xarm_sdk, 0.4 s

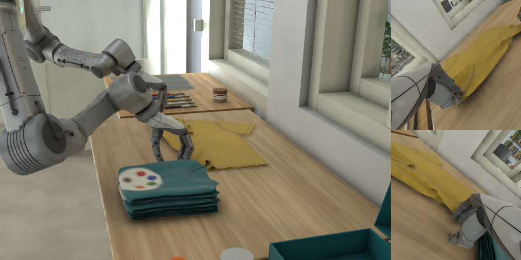R 482 -142 27, 0 0 -100, 100 0 0, 37, tips 14 24 134, 25 77 135, 6 78 135, -11 78 131. L 511 206 56, 7 -2 -100, -95 29 -8, 0, tips 17 -40 135, 25 -54 136, 8 -54 136, -11 -52 132. Base. Camera 210 -1319 532, 26 91 -33, 96 -27 1
right.set_servo_cartesian([481.5, -141.6, 26.8, 179.9, -0.1, 89.9])
right.set_gripper_position(303)
right.move_thumb(14.3, 24.4, 133.9)
right.move_index(24.6, 77.5, 135.3)
right.move_middle(6.3, 77.6, 135.4)
right.move_ring(-11.2, 78.3, 131.4)
left.set_servo_cartesian([511.0, 206.3, 55.6, -175.7, 0.1, -106.7])
left.set_gripper_position(0)
left.move_thumb(16.7, -40.3, 135.4)
left.move_index(25.3, -54.1, 135.7)
left.move_middle(7.5, -54.4, 135.7)
left.move_ring(-11.4, -51.7, 131.7)
base.move(0.0, 0.0, 0.0)

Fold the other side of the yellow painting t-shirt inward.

right.set_servo_cartesian([474.2, -142.8, 25.1, 180.0, -0.1, 89.9])
right.move_thumb(14.0, 24.4, 133.8)
right.move_index(24.6, 76.8, 135.3)
right.move_middle(6.4, 77.5, 135.4)
right.move_ring(-11.2, 78.6, 131.4)
left.set_servo_cartesian([496.4, 206.8, 48.2, -175.2, 0.2, -106.1])
left.move_thumb(19.7, -65.3, 125.4)
left.move_index(21.7, -41.0, 130.4)
left.move_middle(6.4, -47.2, 131.8)
left.move_ring(-11.4, -52.0, 131.7)
